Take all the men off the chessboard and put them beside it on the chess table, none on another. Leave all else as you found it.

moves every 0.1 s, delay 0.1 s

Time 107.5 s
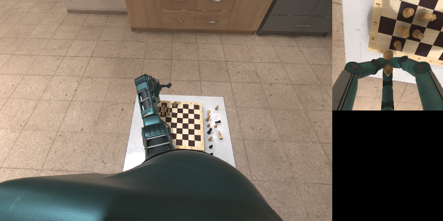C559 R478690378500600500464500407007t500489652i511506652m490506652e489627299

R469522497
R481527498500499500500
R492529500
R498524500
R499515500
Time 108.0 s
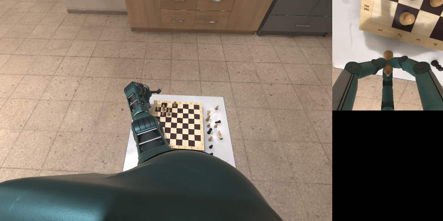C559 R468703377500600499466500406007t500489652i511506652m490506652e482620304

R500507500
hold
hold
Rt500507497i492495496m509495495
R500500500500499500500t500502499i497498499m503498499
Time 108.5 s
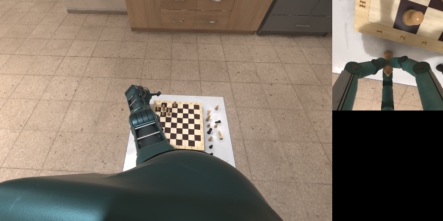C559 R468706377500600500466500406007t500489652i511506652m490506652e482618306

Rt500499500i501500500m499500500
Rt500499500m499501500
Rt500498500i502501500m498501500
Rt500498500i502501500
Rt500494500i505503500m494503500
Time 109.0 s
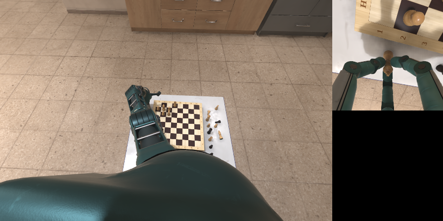C559 R468706377500600500467500406013t500486653i513508652m488507653e482618306

Rt500493500i506503500m494504500
Ri504502500
hold
R501498500
R501490500
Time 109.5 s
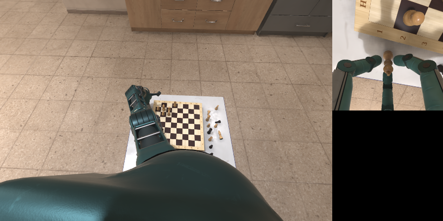C559 R468705377500600500467500406025t500479653i518511652m482510653e482618305

R503481499500502500500
R506477498500507500500
R510477498500513500500
R514479498500516500500
R517481497500517500500
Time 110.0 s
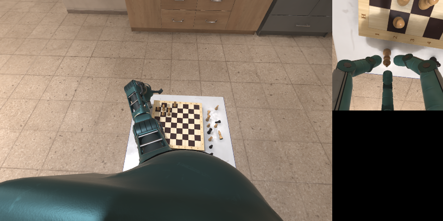C559 R472695377500600501452500412026t500479653i518511652m482510653e485625300

R520483496499517500500
R521484497499517500500
R521485497500517499500
R521487497500516499500
R523488497499510500500
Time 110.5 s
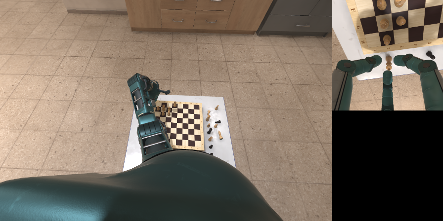C559 R482686375500600501428501430026t500479653i518511652m482510653e488626299

R522490497499504500500
R514494497
hold
hold
hold
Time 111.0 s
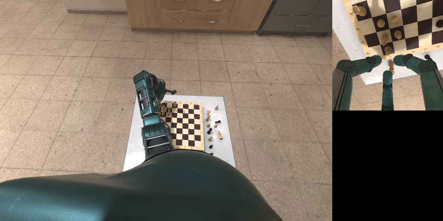C559 R488684374500600500426500433026t500479653i518511652m482510653e491628298

R499507500
R498515499
R498529499
R499538500
R500533500
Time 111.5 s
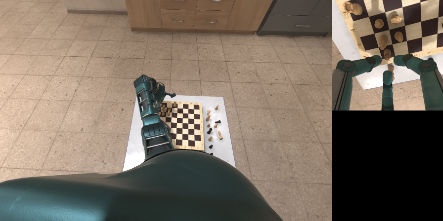C559 R488695374500600499426500433026t500479653i518511652m482510653e491627299

R500520500
R500509500
hold
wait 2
Rt500503500i498499501m503498500
Rt500505500i496498501m505497500
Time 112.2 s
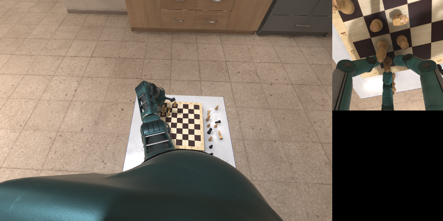C559 R488700374500600500426500433026t500479653i518511652m482510653e490626300

Rt500505500i496498500
Rt500505500i495497500m505497500
Rt500505500i495497500m505497500
Rt500505500i495497500m505497500
Rt500505500i494497499m506497499
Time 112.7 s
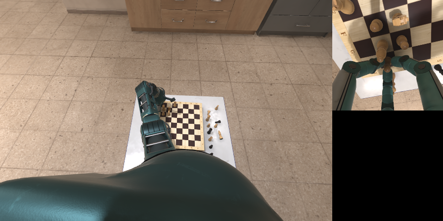C559 R488700374500600500426500433010t500487653i512507653m489506653e490626300

Rt500501500i498499499m502499499
Rt500504497i493496496m507496496
Rt500508495i489494493m511494493
R500499500t500510495i487492492m513492492
R497495498
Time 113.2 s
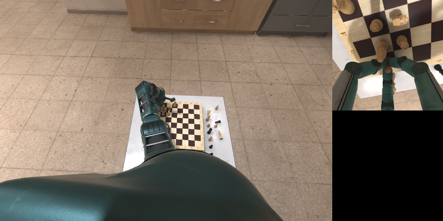C559 R488700374500600500426500433006t500489652i510506652m491505653e490626300

R492492494
R483492485500497500500
R474495477500494500500t500509495
R469501473500491500500
R469507473500488500500
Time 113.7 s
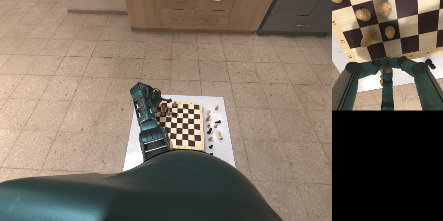C559 R479697367500600500430500429005t500489652i510506652m491505652e488633291

R470515474500487500500
R473522477500487500500
R482528485499489500500
R491531492499492500500
R497524497500496501500
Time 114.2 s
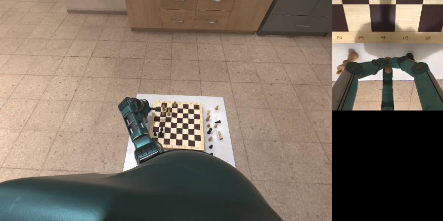C559 R467707356501600500446500416005t500489652i510506652m491505652e485637283

R500515498
R501506499
hold
hold
R500500500
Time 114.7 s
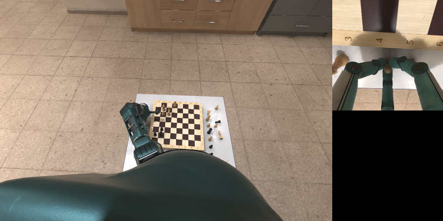C559 R466712356500600500448500414005t500489652i510506652m491505652e485637283

hold
hold
hold
R500500500
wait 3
Rt500506497i492495496m509495495
Rt500502499i498498499m503498499
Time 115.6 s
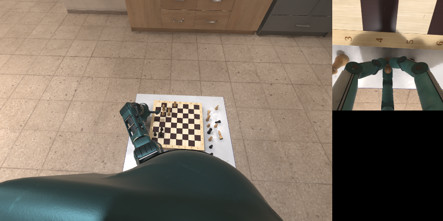C559 R466712355500600500448500414005t500489652i510506652m491505652e485636283

Rt500499500i501500500m499500500
Rt500499500i501501500m499501500
Rt500498500i501501500m498501500
Rt500498500i502501500m498501500
Rt500494500i505503500m493504500
Rt500493500i506504500m493504500
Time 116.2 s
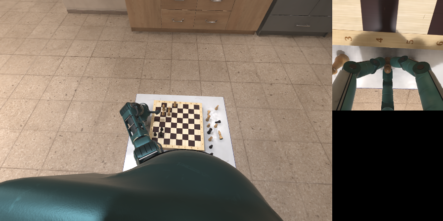C559 R466712355500600500448500414014t500485652i513508653m487507653e485636283

hold
Rt500497500
hold
hold
R500498500
R500489499
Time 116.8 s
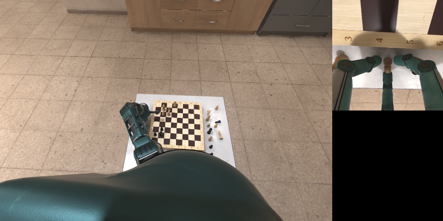C559 R466712355500600500448500414025t500479652i518511653m482510653e485637283

R502480500
R508471504500502500500
R516468510500504500500
R525469515500506500500
R530473518499507500500
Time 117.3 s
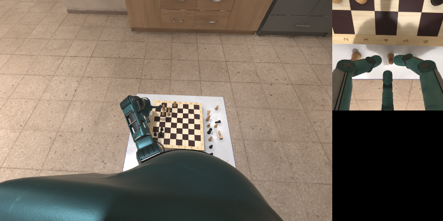C559 R472698359500600501444500417026t500479652i518511653m482510653e488637283

R531476519499508500500
R531479519500508499500
R533481520500507499500
R534483521500505500500
R533485520
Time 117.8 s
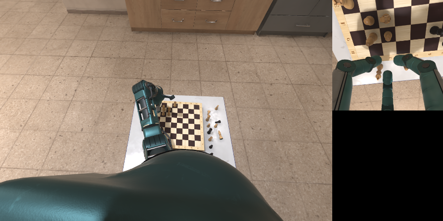C559 R489687369500600500434500425026t500479652i518511653m482510653e493633292

R528489516
R516494510
hold
hold
hold
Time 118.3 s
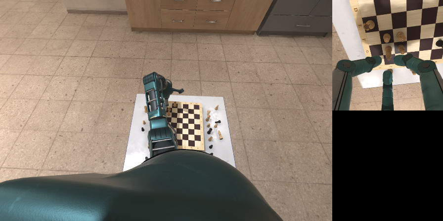C559 R497684374500600500434500425026t500479652i518511653m482510653e496631296

hold
R500518499
R499535498
R500533498
R500518499
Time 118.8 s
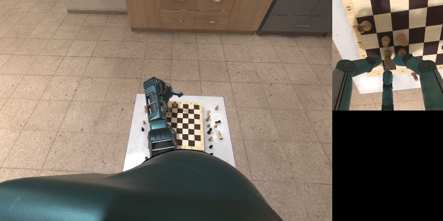C560 R497694373500600500434500425026t500479652i518511653m482510653e496631295

R500507500
hold
hold
R500500500t500502500i497498500m503498500
Rt500505500i495497500m505497500
hold
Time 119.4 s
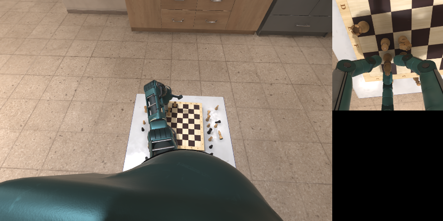C559 R497696373500600500434500425023t500480652i517510653m483510653e496631295

Rt500505500i495497499m505497499
Rt500505500i495497499m505497499
Rt500505500i495497500m505497500
R500499500t500501499i498499499m502499499
R496495499t500504497i494496496m507496496
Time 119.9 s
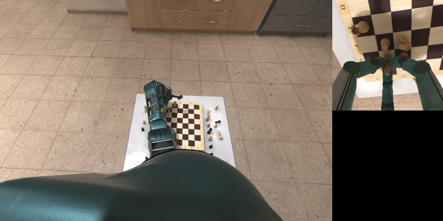C559 R497696373500600500434500425011t500486653i512507653m488507654e496631295

R490490497t500508495i489494492m511494492
R478488494t500509495i488493492m512493492
R466491491500499500500i489494493
R456497489500498499500t500508496i489494494m511494494
R451505489500497500500
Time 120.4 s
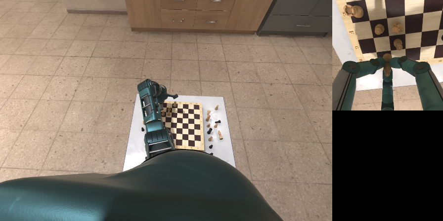C559 R486692370500600501434500425009t500487651i511506651m489506652e490632293

R453516489499497500500
R462526490499497500500
R477532494
R491534498500498501500
R498525500
